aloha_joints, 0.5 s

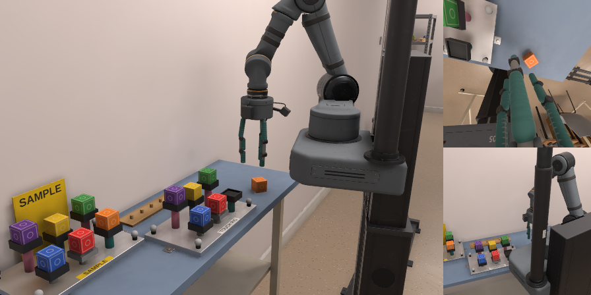R joints 90 -107 15 138 -7 30 -36, 293 -81 130, 0 1 -100, 71 -71 -1, 61. Torso joints 793. Base. Camera 46 1133 543, 27 -92 -29, -96 -28 0
[1.567, -1.873, 0.265, 2.416, -0.117, 0.531, -0.630, 0.48, 0.793, 0.000, 0.000, 0.000]

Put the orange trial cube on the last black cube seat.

[1.701, -1.806, 0.488, 2.464, -0.053, 0.217, -0.637, 0.48, 0.793, 0.000, 0.000, 0.000]
